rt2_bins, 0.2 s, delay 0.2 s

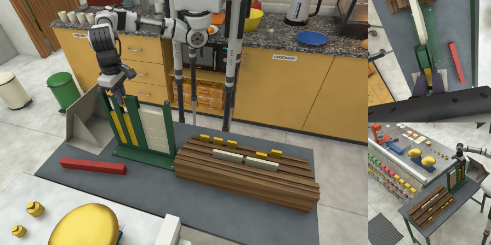R 709 -140 298, 0 0 -100, 100 0 0, 11. Base. Camera 1222 302 803, -65 -27 -71, -32 95 -6

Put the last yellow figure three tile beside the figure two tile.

0 128 128 125 128 128 128 255 128 128 128
